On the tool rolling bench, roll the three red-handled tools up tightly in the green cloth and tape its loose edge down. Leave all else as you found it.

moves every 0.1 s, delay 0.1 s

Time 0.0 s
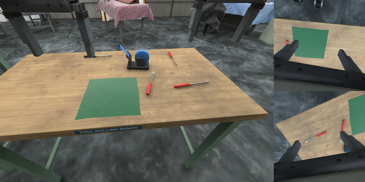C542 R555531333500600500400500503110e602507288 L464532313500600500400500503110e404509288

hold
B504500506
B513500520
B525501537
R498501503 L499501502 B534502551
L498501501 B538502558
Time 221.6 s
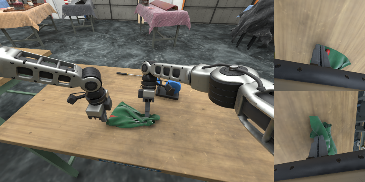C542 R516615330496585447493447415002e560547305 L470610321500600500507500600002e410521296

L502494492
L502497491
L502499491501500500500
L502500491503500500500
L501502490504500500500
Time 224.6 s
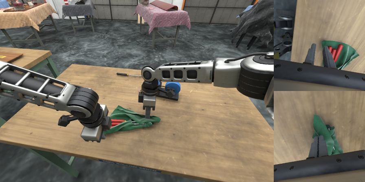C542 R517616330498598481492480402002e576538304 L472610307501599511507489599026e408523295

R501502498511500499500 L507491515494500500504
R502503499511500499500e505489500 L507493516494500500500
R501502500509500499500e503491500 L507495517494500500503e511497506
R500502500505500499500 L506498516
R501503500502500500500 L505500514
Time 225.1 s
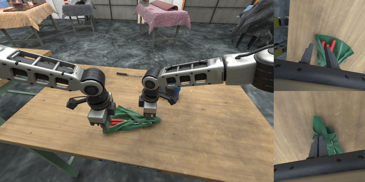C542 R517617329500600499492499400002e578534304 L476606315501600500507500600033e413521298

R500503500 L504501513
R500503500 L504501513500500500505
R500504500 L505503512
R500504500 L505505511
L503504507
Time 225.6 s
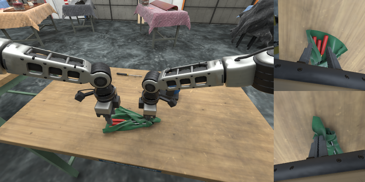C542 R517619329500600500492500400002e578535304 L478607322500600499507501600038e416523300

L501501503
hold
hold
L500504504500499500504
L500508508500497500500
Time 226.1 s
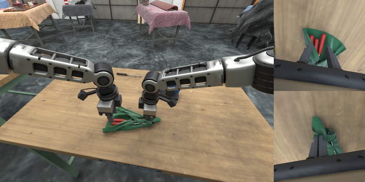C542 R517619330500600500492500400002e578535304 L479608324501600500507500600042e417524301

L500509508500497500500
L500507507500497500500
L500507505500496500500
L501507503500496500500
L500507501500498500503
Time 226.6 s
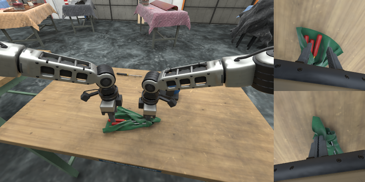C542 R517619329500600500492500400002e578535304 L479612327500600500500500600042e419527302

L500506500
L500506499500500500495
L500505499
L499503498
L499502498
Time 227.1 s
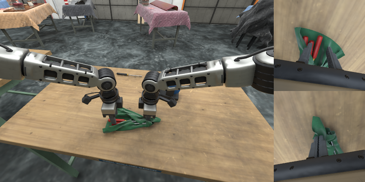C542 R517619329500600500492500400002e578535304 L479615327500600500499500600040e419528302

L499501498
L499501497
hold
L500501498
L500501498
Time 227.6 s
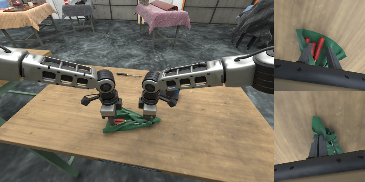C542 R517619329500600500492500400002e578535304 L479616326500600500499500600040e418528302

L500501497e501497500
L500501498
L500501498
L500502499
L500502499
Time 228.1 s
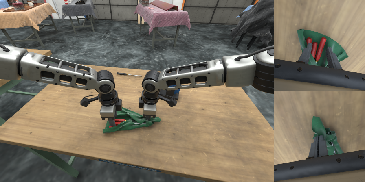C542 R517618329500600500492500400002e578534304 L479615324501600500499500600040e418527302

L500503499
L499504499
L499506499
L500507499
L499509499
L499510499
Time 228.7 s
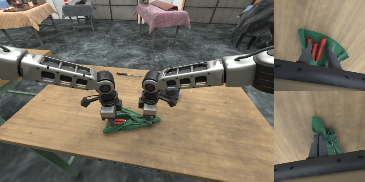C542 R517618330500600500492500400002e578534304 L479616324501600499500501600040e418528302

L499511500
hold
hold
L499508501
hold
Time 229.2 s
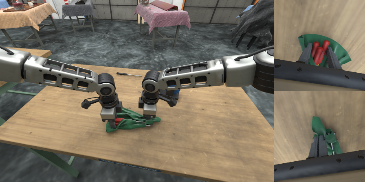C542 R517618329500600500492500400002e579534304 L479618324500600499499501600040e419529302

hold
hold
hold
hold
hold
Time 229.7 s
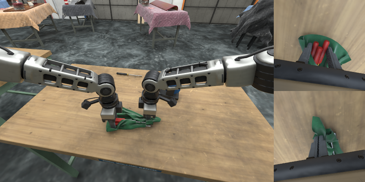C542 R517618329500600500492500400002e578534304 L479618324500600500500500600040e419529302

hold
hold
hold
hold
hold
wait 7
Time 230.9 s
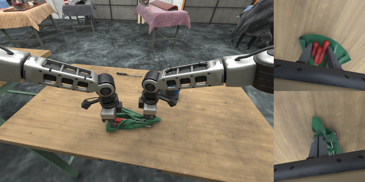C542 R517618329500600500492500400002e578534304 L479618324500600500499500600040e419529302

hold
hold
hold
hold
hold
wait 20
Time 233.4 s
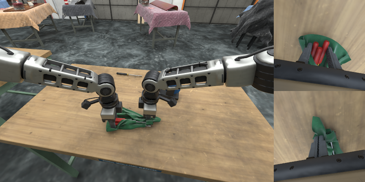C542 R517618329500600500492500400002e578534304 L479618324500600500499500600040e419529302

hold
L500500499500500500504
L500499499500500500508
hold
L500499500500500500504
hold
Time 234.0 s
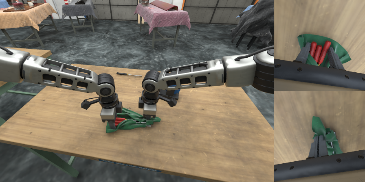C542 R517618329500600500492500400002e578534304 L479618324500600500500500600052e418529302

L500500500500500500504
hold
hold
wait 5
L499501500500501500500
L499501501
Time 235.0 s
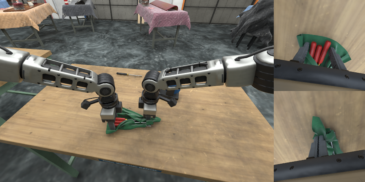C542 R517618329500600500492500400002e578534304 L479618324500600500500500600056e418529302

L499501501500502500500
L499501501
hold
hold
L500501500500500500497
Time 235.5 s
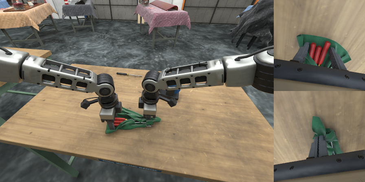C542 R517618329500600500492500400002e578534304 L478618324500600500502500600056e418529302

hold
L500500500
hold
hold
hold
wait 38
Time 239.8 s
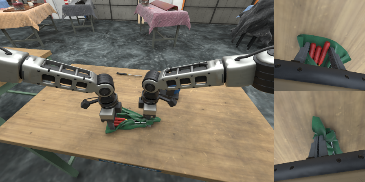C542 R517618329500600500492500400002e578534304 L478618324500600500502500600053e418529302

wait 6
L500500500500500500496
hold
hold
hold
L500501501500500500497
hold
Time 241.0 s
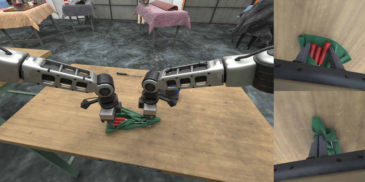C542 R517618329500600500492500400002e578534304 L478618324500600500502500600046e418529302

hold
L500500500500500500497
hold
L500500500500500500496
hold
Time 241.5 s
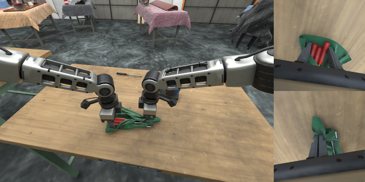C542 R517618329500600500492500400002e578534304 L478618324500600500502500600042e418529302

hold
L500500501500500500496
hold
hold
hold
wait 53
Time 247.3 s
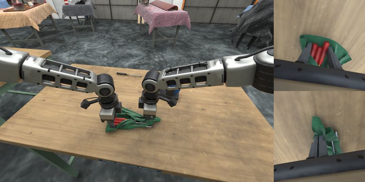C542 R517618330500600500492500400002e578534304 L478618324500600500503500600042e418529302

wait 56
L499500500500499500505
L497499501
L496499501
L496499501
L496500501
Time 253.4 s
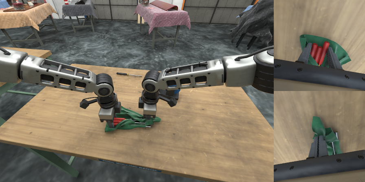C542 R517618330500600500492500400002e578534304 L477618324500600500503500600042e417529301

L495500501
L494500500
L494500500
L494500501
L493500501
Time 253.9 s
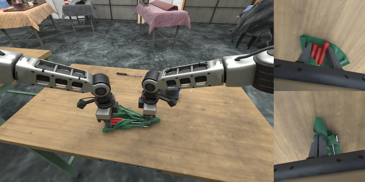C542 R517618330499600500492500400002e578534304 L474618324501600500502500600042e415529300

L492500501
L492500501
L492500501
L491500500
L490500500
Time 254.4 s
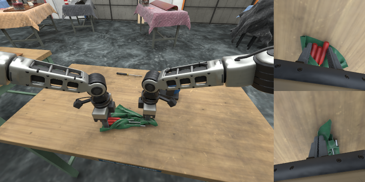C542 R517618329499600500492500400002e578534304 L471618324501600500502500600041e411529298

L490500500500500501505e495496497
L489500500e496496497
L488501500
L487501500
L487501500
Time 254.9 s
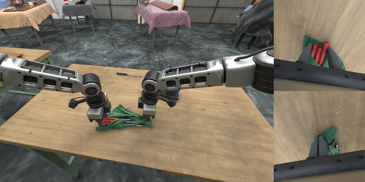C542 R516618329498600500492500400002e578534304 L466618324501600500502500600041e408527296

L490501499
L494501499
hold
hold
R503502500
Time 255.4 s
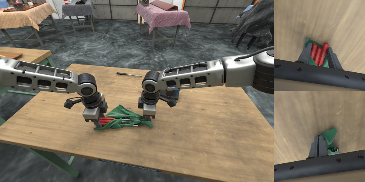C542 R517618329499600500492500400002e578534304 L463618324501600500502500600041e407528295

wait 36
R501499500
R499496500
R498494499
R497493499
R496492498
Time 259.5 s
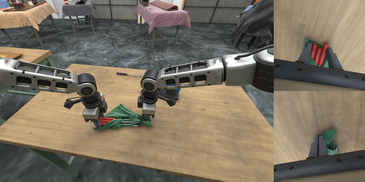C542 R516616329500600500492500400002e578533304 L463618324500600500502500600041e407528295

R496491497
R496491496
R496491496
R496492495
R496493494e498492500
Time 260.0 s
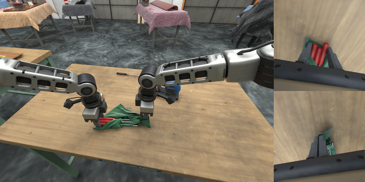C542 R514611327500600500492500400002e578531304 L463618324500600500502500600041e407527295

R497493494
R498494494
R499494494
R499495493
R498496494
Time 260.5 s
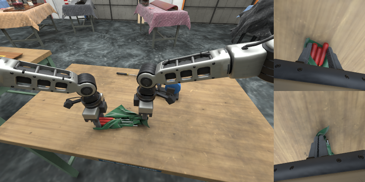C542 R513608323500600500492500400002e578527304 L463618324500600500502500600041e407527295

R497497494
hold
R500500499
hold
hold
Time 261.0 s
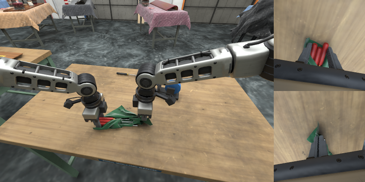C542 R512607322500600500492500400002e578527304 L463618324500600500502500600041e407527295

hold
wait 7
R498497498
R496494497
R495493497
R496494497
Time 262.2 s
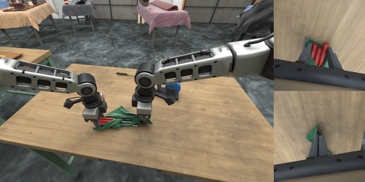C542 R511605321500600500492500400002e577526304 L463618324500600500502500600041e407527295

R497495497
R496495498
R495494498
R496494498
R496495498
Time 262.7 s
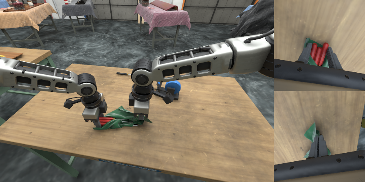C542 R509602319500600500492500400002e576524304 L463618324500600500502500600041e407527295

R495495498
R495494498
R495494499
hold
L500500501
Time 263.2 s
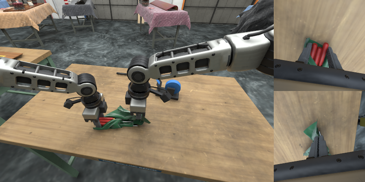C542 R506599318500600500492500400002e574523304 L463618324500600500502500600041e407527295

hold
hold
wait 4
R503501499500500500504
R507503498
R509504499
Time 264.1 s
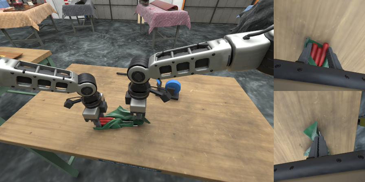C542 R507600318500600500492500400002e575524304 L463618324500600500502500600041e407527295

R508505499
R507505499
R508504500
R508505500e504498499
R508506500
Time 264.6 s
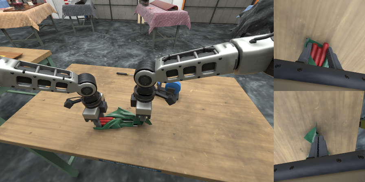C542 R511603318499600500492500400002e579524303 L463618324500600500503500600041e407527295

R508507501
R508507500
R508506499
R508506499
R508506499
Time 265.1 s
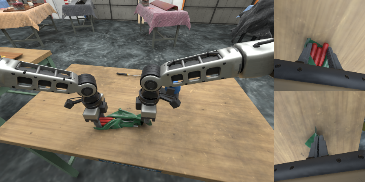C542 R515607318499600500492500400002e582526303 L463618324501600500503500600041e407528295

R508505499
R508504499
R509504500
R509503500
R509503499
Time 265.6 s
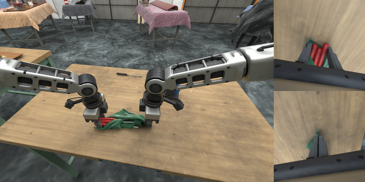C542 R518609318498600500492500400002e585528302 L464618324501600500503500600042e407528295

R509503499
R509502499
hold
hold
hold
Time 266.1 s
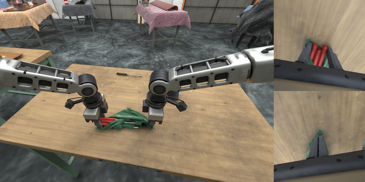C542 R520610318498600500492500400002e586528301 L464618324501600500503500600042e407528295

hold
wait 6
R499499501
R494497503
R491497504
R491497505
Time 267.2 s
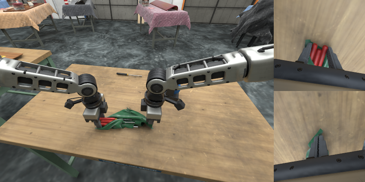C542 R518609319500600500492500400002e583528302 L463618324500600500502500600041e407528295

R492497506
R492497507
R494497508
R496498509
R496498511
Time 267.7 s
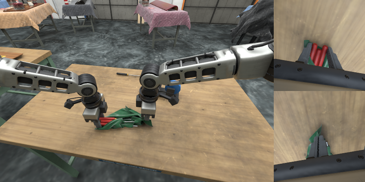C542 R515608323500600500492500400002e580528303 L463618324500600500502500600041e407528295

R496498512
R497498512
R497499512
R497500512499500500500
R498501512498500500500e491501502
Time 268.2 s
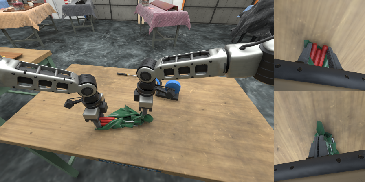C542 R513607330500600499492499400002e576530304 L463618324500600500502500600041e407528295

R498503511497500500500
R498505511
R499507511498500501500
R499508510497500501500
R499507509497500500500
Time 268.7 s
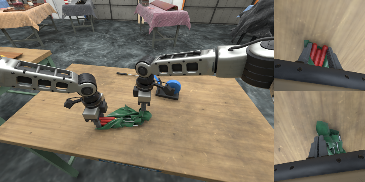C542 R512610336499600494492494401002e571533305 L463618324500600500502500600041e407527295

R499507508497500500500
R498508508497500500500
R498509507497500500500
R498509506497500500500
R498509506497500501500
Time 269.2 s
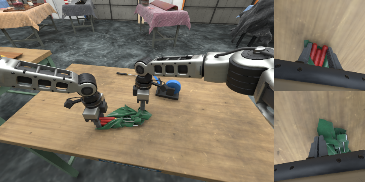C542 R511614340499599487492487401002e566538306 L463618324500600500502500600041e407527295

R498508504496500501500
R499505502497500500514
R500502501498500500507
hold
hold
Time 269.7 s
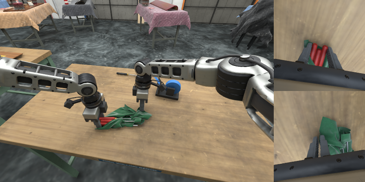C542 R510616342498598482492482402007e563541305 L463618324500600500502500600041e407527295

R499499500500500500507
hold
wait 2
R501499500
R501494501
R501488502
